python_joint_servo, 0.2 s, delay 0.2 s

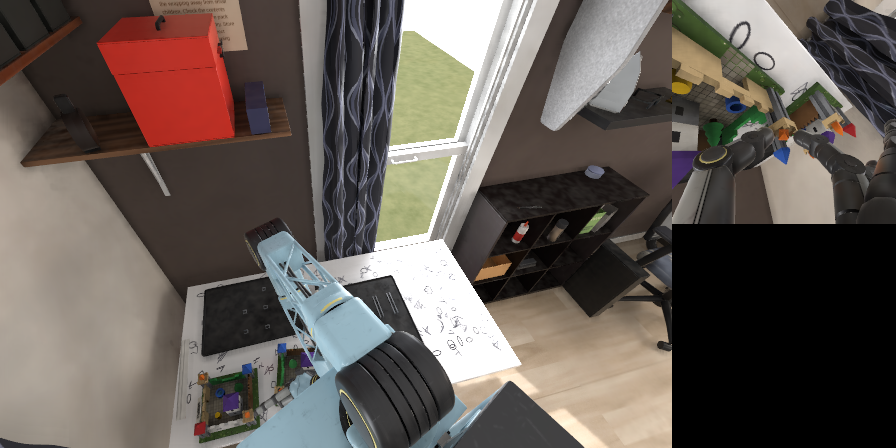R joints 4 100 -3 127 -34 -81 -89, 369 96 117, 48 48 -73, -31 88 37, 26, tips 0 -26 176, 30 125 157, 0 23 178, -30 122 160. Torso joints 865. Base. Camera 4 154 1307, 55 -43 -72, -62 -79 0
arm.servo_j([0.078, 1.745, -0.051, 2.216, -0.587, -1.417, -1.559])
arm.gripper.move(0.026)
arm.move_thumb(0.000, -0.026, 0.176)
arm.move_index(0.030, 0.125, 0.157)
arm.move_middle(0.000, 0.023, 0.178)
arm.move_ring(-0.030, 0.122, 0.160)
torso.move(0.865)
base.move(0.000, 0.000, 0.000)

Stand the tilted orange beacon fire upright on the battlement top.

arm.servo_j([0.076, 1.746, -0.047, 2.213, -0.582, -1.415, -1.560])
arm.gripper.move(0.021)
arm.move_thumb(0.000, -0.023, 0.175)
arm.move_index(0.030, 0.124, 0.158)
arm.move_middle(0.000, 0.020, 0.177)
arm.move_ring(-0.030, 0.125, 0.157)
